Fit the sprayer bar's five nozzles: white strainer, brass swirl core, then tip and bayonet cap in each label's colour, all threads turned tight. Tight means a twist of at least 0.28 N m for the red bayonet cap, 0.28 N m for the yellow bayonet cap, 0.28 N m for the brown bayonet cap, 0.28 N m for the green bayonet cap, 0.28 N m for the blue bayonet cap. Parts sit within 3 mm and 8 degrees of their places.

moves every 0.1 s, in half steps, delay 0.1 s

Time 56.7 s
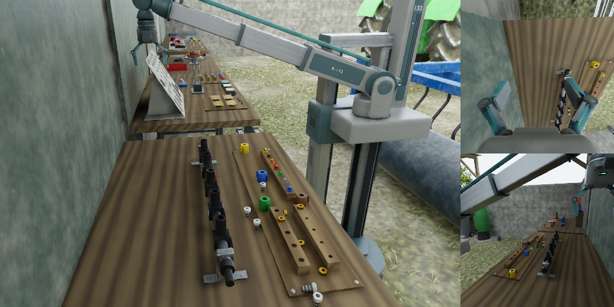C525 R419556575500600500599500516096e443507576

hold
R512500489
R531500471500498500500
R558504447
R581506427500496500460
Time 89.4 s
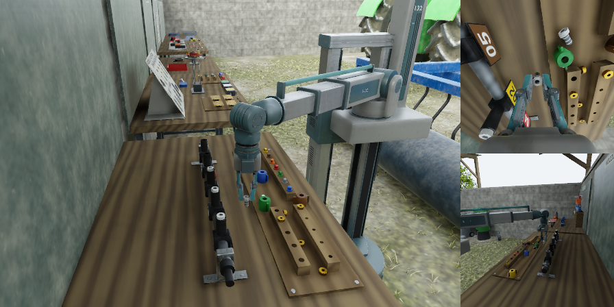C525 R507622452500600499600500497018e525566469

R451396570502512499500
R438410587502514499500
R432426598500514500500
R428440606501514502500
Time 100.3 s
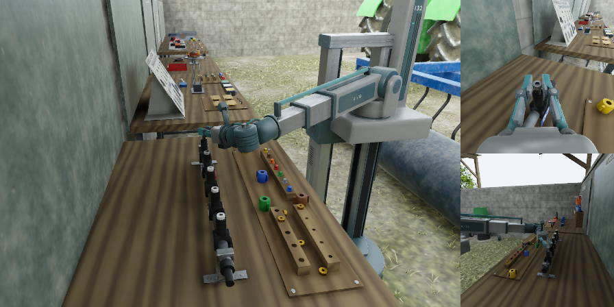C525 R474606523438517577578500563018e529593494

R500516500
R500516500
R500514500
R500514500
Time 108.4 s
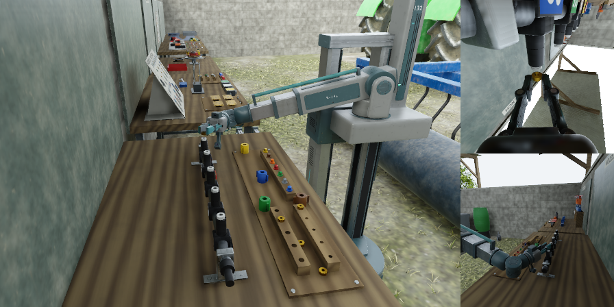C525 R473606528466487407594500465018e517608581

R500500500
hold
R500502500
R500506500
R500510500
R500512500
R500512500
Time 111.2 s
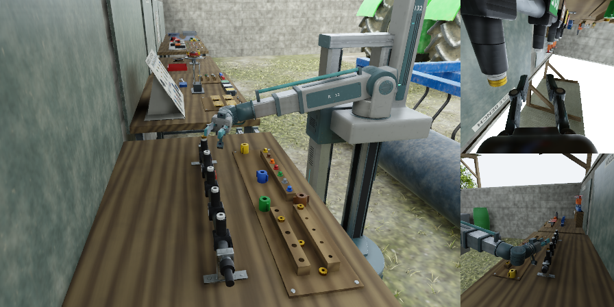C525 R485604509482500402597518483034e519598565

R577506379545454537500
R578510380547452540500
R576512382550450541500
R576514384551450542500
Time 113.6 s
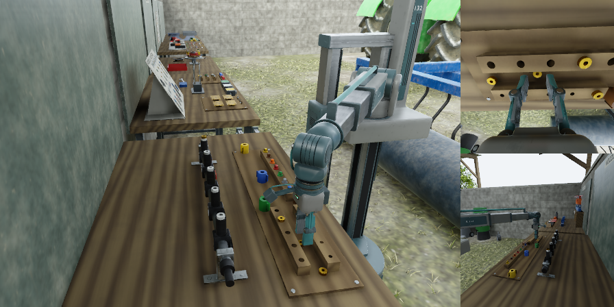C525 R542635416500600500483500599034e555578438

hold
R500514500
R500528500
R500530500
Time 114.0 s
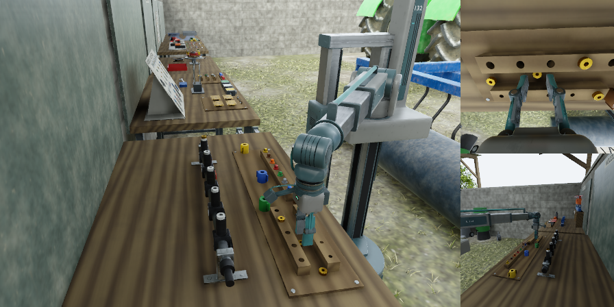C525 R542636417500600500483500599034e555579438

R500520500
hold
hold
R500502500500500500481
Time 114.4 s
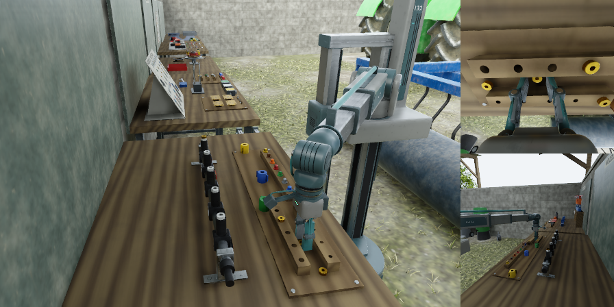C525 R542639417500600500483500599034e555581438

hold
hold
hold
hold
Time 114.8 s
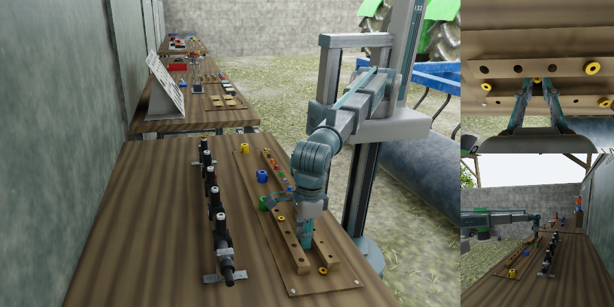C525 R542639416500600500483500599017e555581438

hold
R500496500500500500496
R500474500
R497446499500504500500
R492412498500510500500
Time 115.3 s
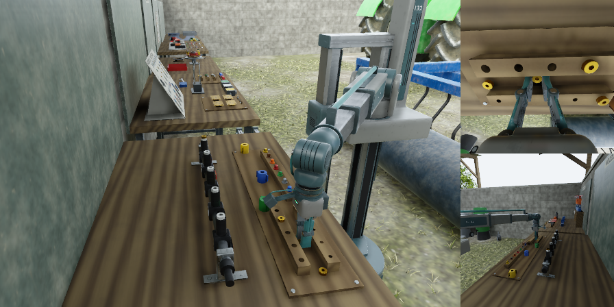C525 R542636416500600500484500599017e555578438

R482388495500518500500
R463378492500526500500
R443378488500534500500
R421390484500538500500
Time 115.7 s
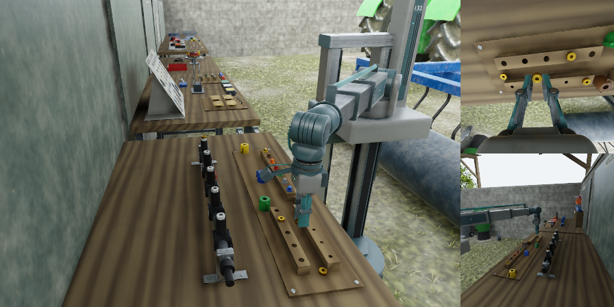C525 R537617415500600500497500600017e550562437

R403406480500542500500
R386426477500542500500
R377442473502544499500
R369460472500542500500
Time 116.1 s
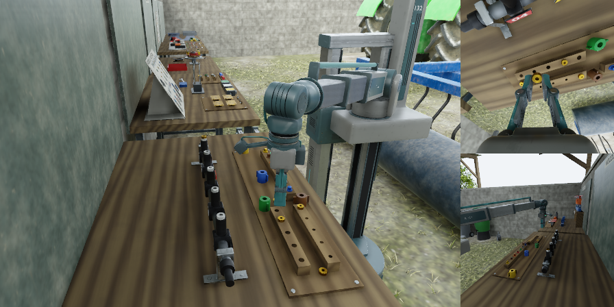C525 R520603412500600500521500598017e534550432

R367476470500540500500
R374496473500532500500
R388512475500526500500
R418528484500518500500
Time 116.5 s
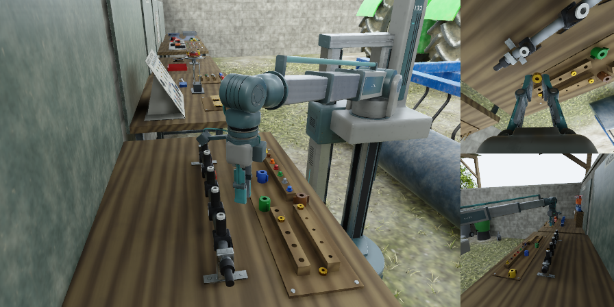C525 R499601407501600500540500592017e514547426

R449534489
R475526495
R492514498499502503500
hold
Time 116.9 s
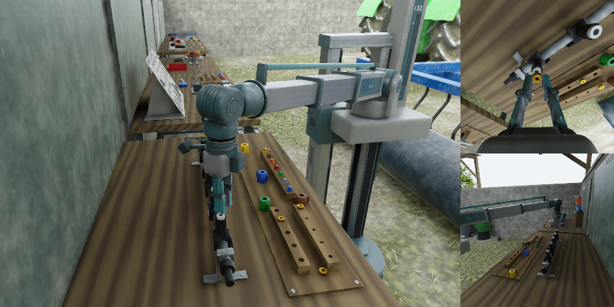C525 R492605406500600500544500590017e508551425

hold
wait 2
R500502500
R500506500
R500510500
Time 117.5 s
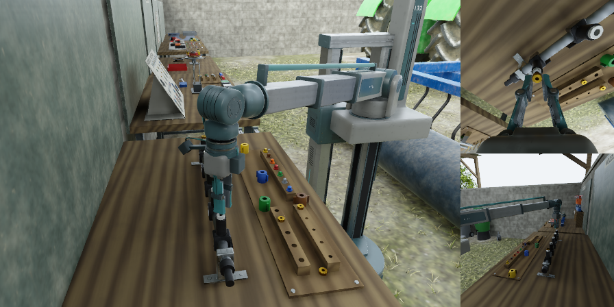C525 R492605406500600500545500590017e508552425

R499512498
R502512499
R502512499
R500510500
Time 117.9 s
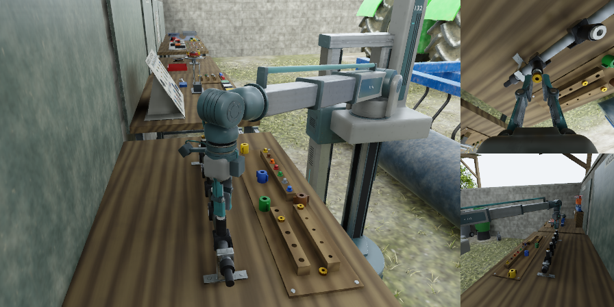C525 R492607406500600500545500590017e508553425

R500510500
hold
R500504500
hold
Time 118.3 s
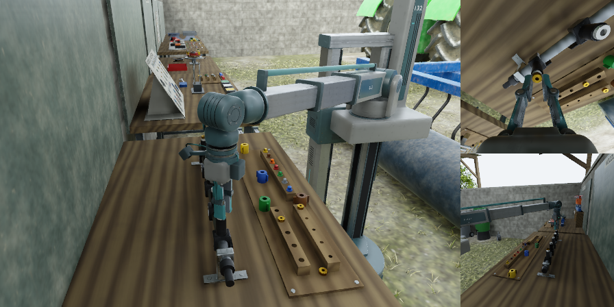C525 R492609406500600500545500590017e508555425

hold
R500500500500500500513
hold
hold
hold
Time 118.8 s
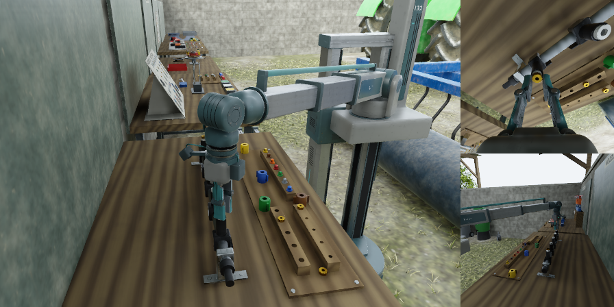C525 R492609406500600500545500590029e508555425

hold
hold
R504492499
R512474496500496500500
R538466491500490500503
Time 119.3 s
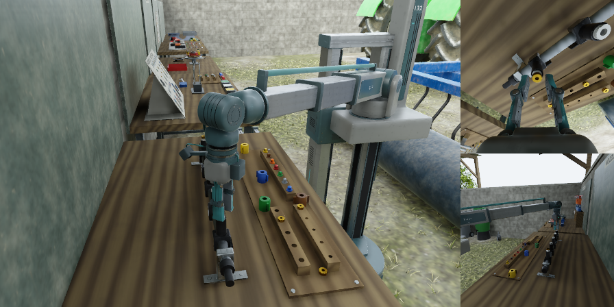C525 R493608406500600500544500590031e509553425

R570468481500480500500
R601484474502472499500
R620500470502462499500
R628514467500456500500
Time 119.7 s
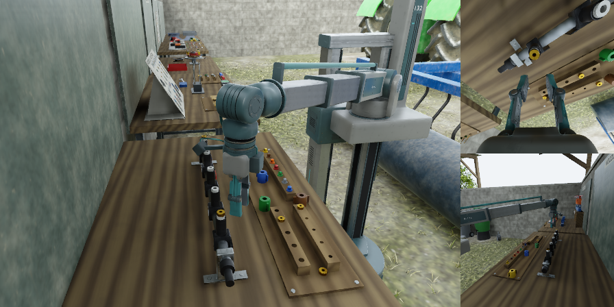C525 R506604402500600500531500595034e522550422

R626526468500452500500
R620536470499450498500
R616544471499450498500
R612556471499450498500
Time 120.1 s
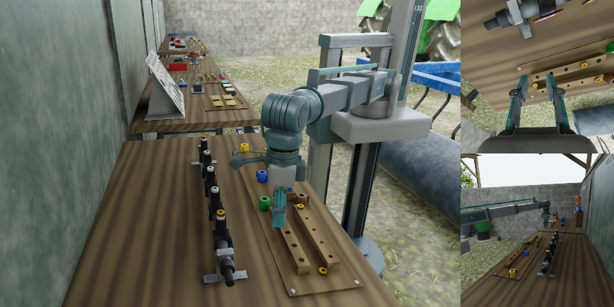C525 R527609397500600500503500600033e540555418

R607570472500452500500
R592586475500454500500
R576600479500460500500
R551598486500468500500
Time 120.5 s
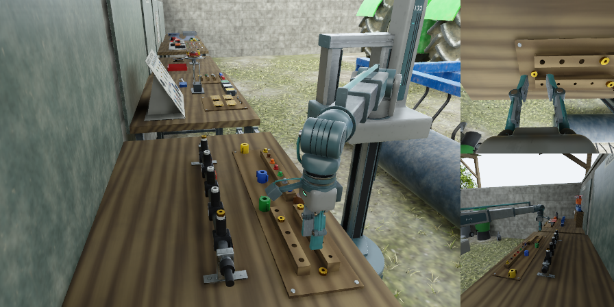C525 R543622393500600500477500597034e555566415

R531588493500478500500
R513562498500486500500
R504536499
hold
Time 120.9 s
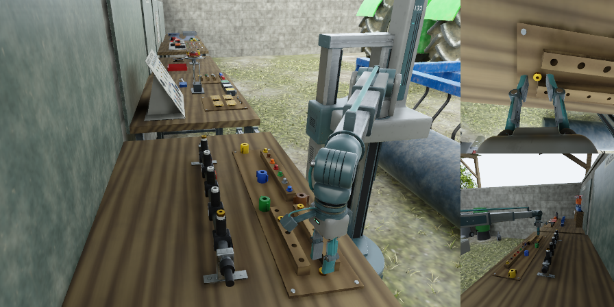C525 R547634392500600500467500594034e558577414

hold
hold
hold
R500514500
R500528500
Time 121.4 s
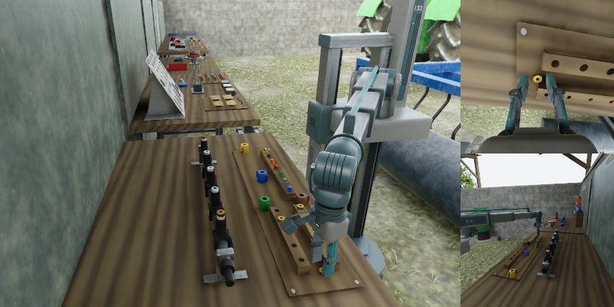C525 R547635392500600500467500594034e558578414

R500530500
R500520500
hold
hold
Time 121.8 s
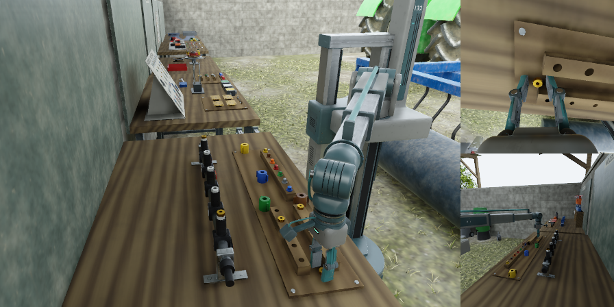C525 R547639392500600500467500594034e558581414

R500500500500500500481
R500500500
hold
hold
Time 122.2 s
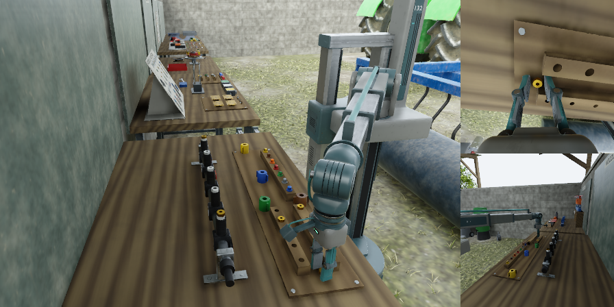C525 R547639392500600500467500594017e558581414

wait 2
R500498500500500500496
R500476500
R498450501500502500500
R488418508500510500500
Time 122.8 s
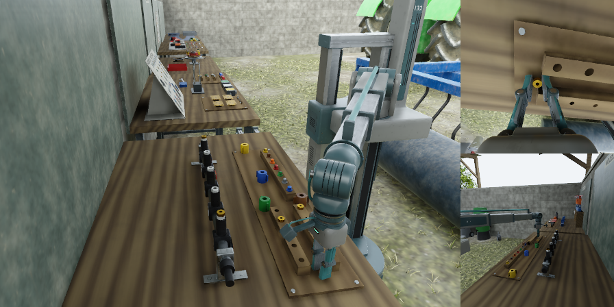C525 R547637392500600500467500594017e558579414

R475398517500516500500
R455392534500524500500
R437396546500530500500
R419410559500536500500
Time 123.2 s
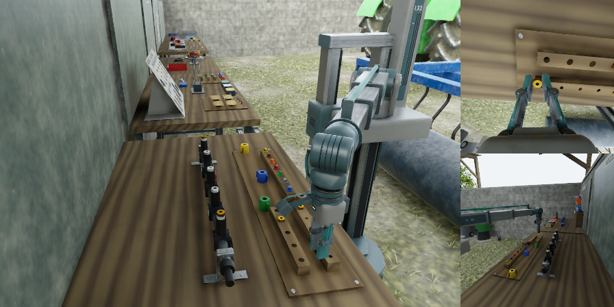C525 R542621395500600500476500597017e553564418

R409424565500540500500
R401438571500542500500
R398448573500542500500
R394456576500544500500
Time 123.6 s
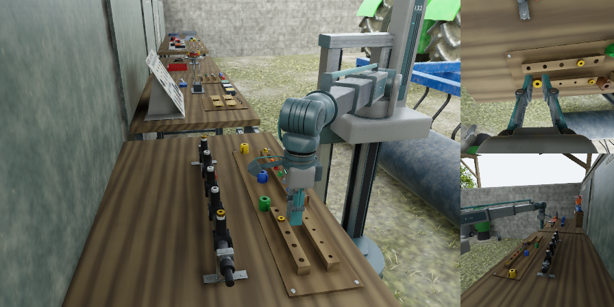C525 R527608406500600500498500600017e539554428

R394464578502544499500
R390472581502544499500
R389478579500542500500
R388484580501538502500
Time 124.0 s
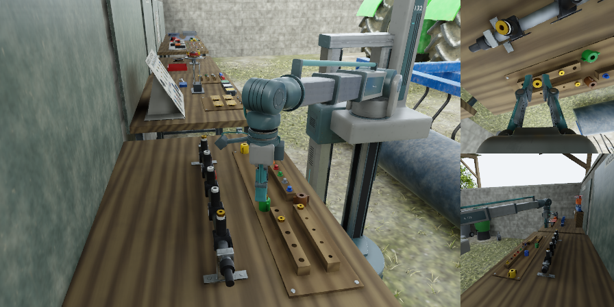C525 R510602419501600500523500597017e523549439

R389492579501536502500
R399500575501530502500
R409510565500524500500
R434520548500516500500
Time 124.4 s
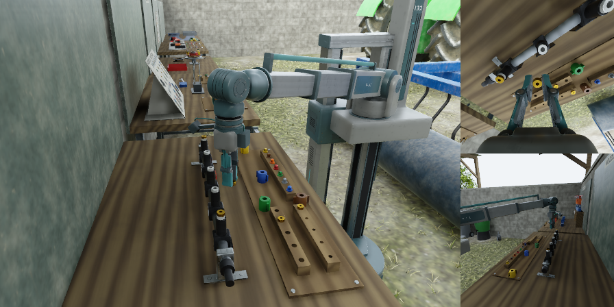C525 R492601432500600500542500591017e508548450

R457528530500510500500
R480522514
R492512506
hold
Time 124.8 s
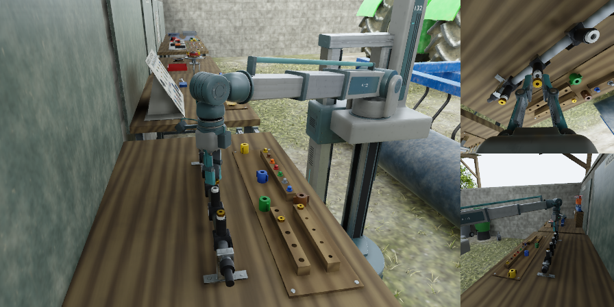C525 R485605437500600500548500588017e503551454

hold
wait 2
R500504500
R500508500
R500512500
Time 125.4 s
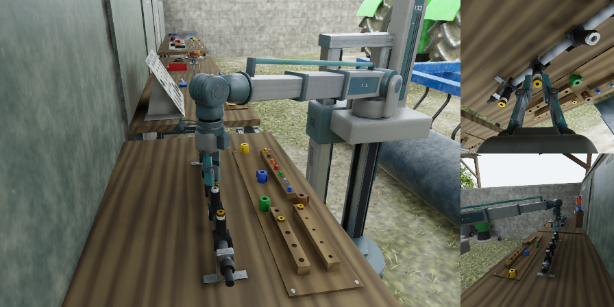C525 R484606437500600500547500588017e503552454

R500512500
R502512499
R502512499
R500510500
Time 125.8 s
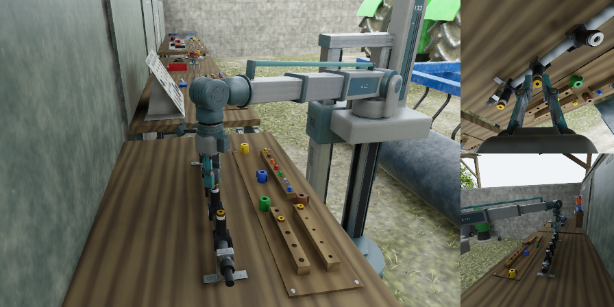C525 R485608437500600500547500588017e503554454

R501508502
hold
hold
hold
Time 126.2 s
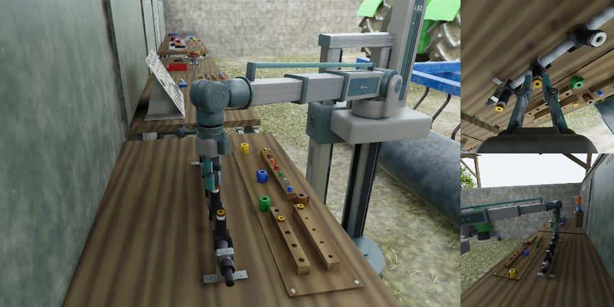C525 R485609437500600500547500588017e503555454

hold
R500502500500500500514
hold
hold
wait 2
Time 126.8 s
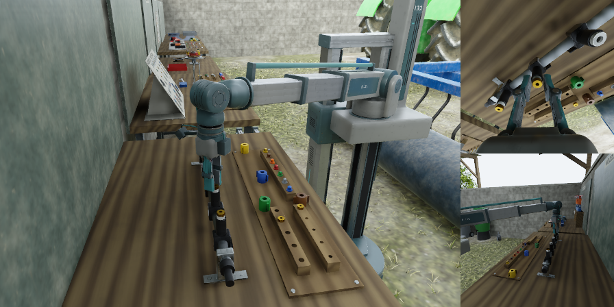C525 R485609437500600500547500588031e503555454

hold
R504490499500502500500
R513474501500504500500
R535466505500510500500
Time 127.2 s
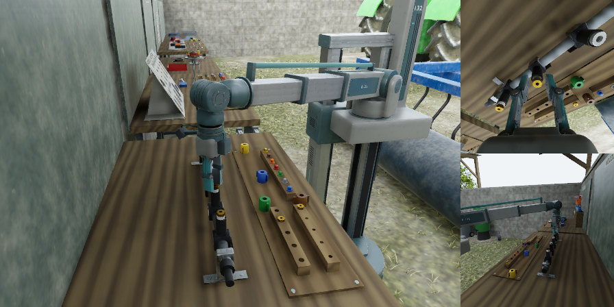C525 R485607437500600500548500588031e504554454

R565468513500518500500
R593480518500530500500
R612492522500538500500
R618500523500544500500
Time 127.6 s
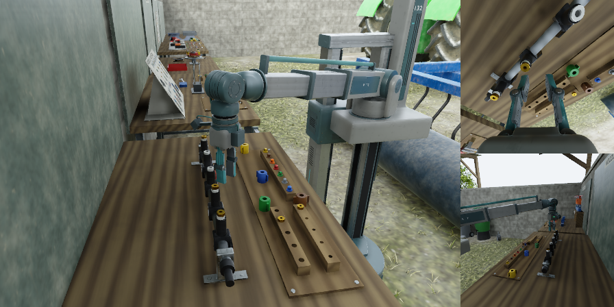C525 R498603440500600500560500580031e516550457

R617508521500546500500
R610514521500546500500
R606520519500546500500
R603526519502548499500
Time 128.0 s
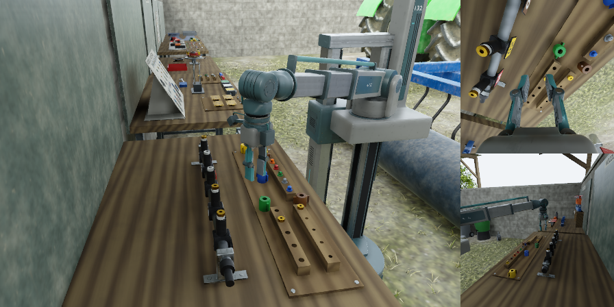C525 R517605443499600500579501562031e534552461

R603532519502548499500
R601542520501548497500
R603554519499546498500
R595566517500544500500
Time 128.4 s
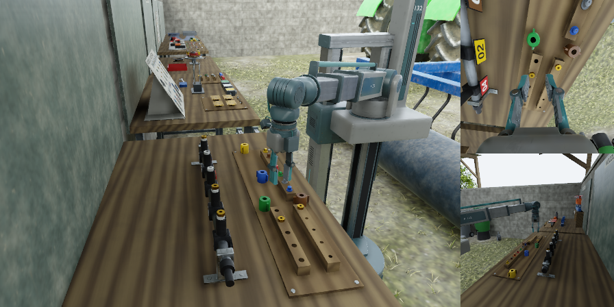C525 R534612446500600500593500538031e550558465

R581578515500538500500
R557580512500530500500
R535574508499522498500
R517554503
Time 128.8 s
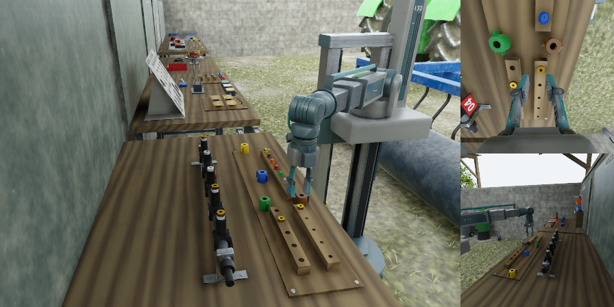C525 R545624448500600500598500519031e560569468

R506532501500506500500
hold
hold
hold
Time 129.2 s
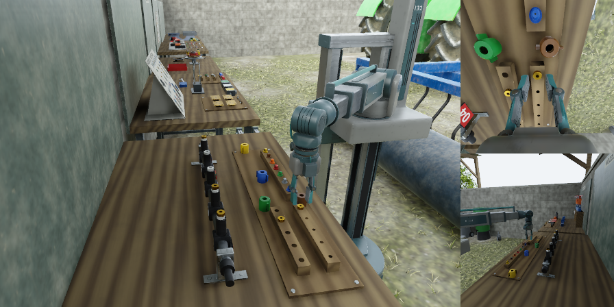C525 R546628448500600500599500517031e561572468

hold
R500514500
R501528502
R501530502
R500520500
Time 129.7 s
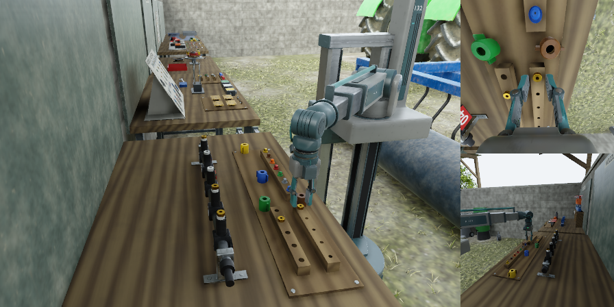C525 R546632448500600500599500517031e561575468

hold
hold
hold
R500500500500500500483
hold
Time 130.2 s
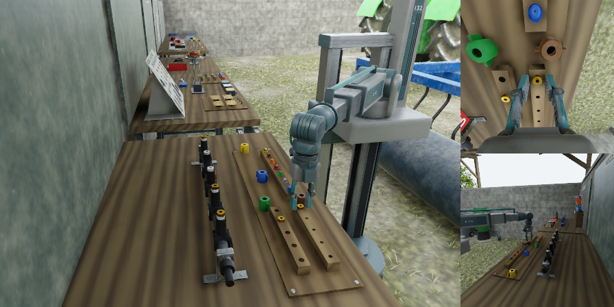C525 R546633448500600500599500517031e561576468

hold
hold
hold
hold
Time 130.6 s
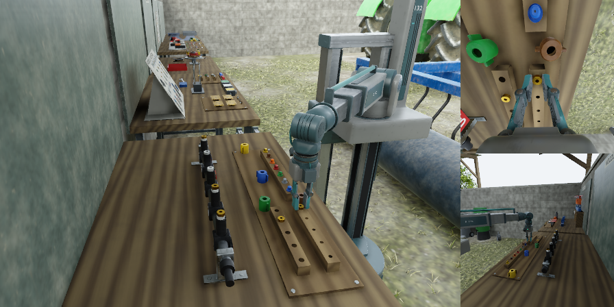C525 R546633448500600500599500517018e561576468

R500488500500500500495
R500464500
R492434503500504500500
R477408506500508500500
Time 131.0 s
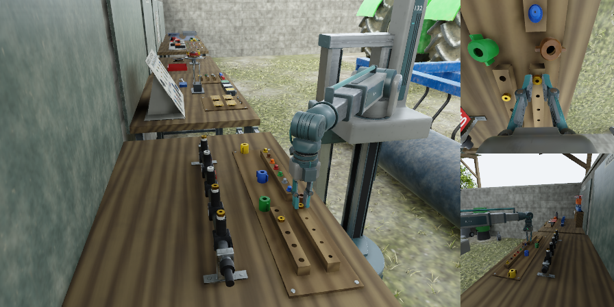C525 R546630448500600500599500517018e561572468

R455400512500512500500
R429402520500516500500
R408414525500520500500
R391428529500522500500
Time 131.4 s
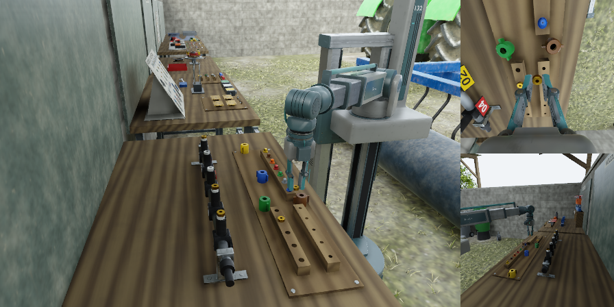C525 R538614450500600500600500510018e552558470

R382442530500524500500
R375454533500524500500
R373464534500526500500
R370472537500526500500
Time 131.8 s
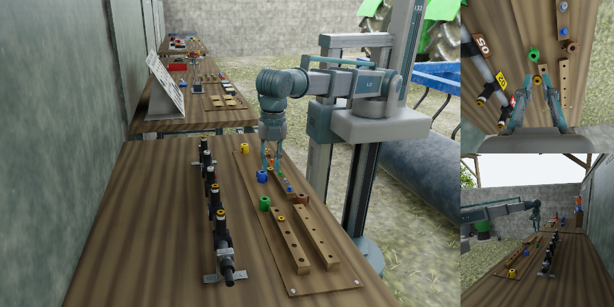C525 R519604456500600500600500496018e534551474

R369480535501524502500
R369486535501522502500
R375496533501520502500
R385506531500516500500
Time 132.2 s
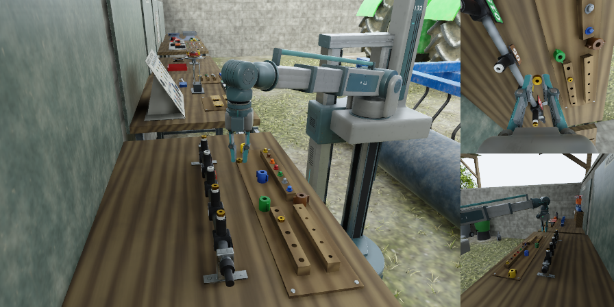C525 R497601462500600500598500482018e514548478

R408516525500512500500
R437526517500508500500
R465526510
hold
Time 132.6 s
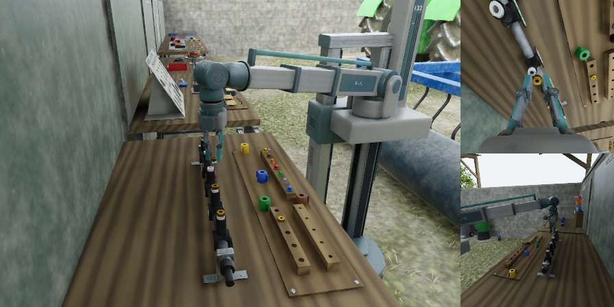C525 R482603466500600500597499475018e502551480

R497508502
R500502500
hold
hold
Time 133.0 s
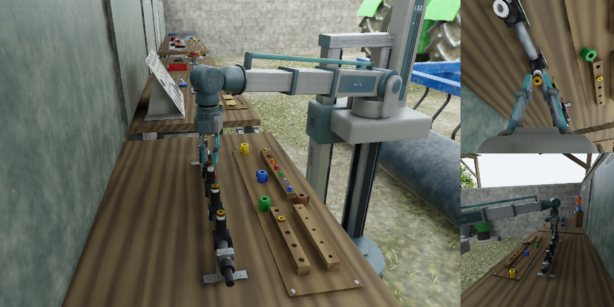C525 R481605466500600500597500475018e502552480

hold
R500504500
R500508500
R500510500
R500512500
R500512500
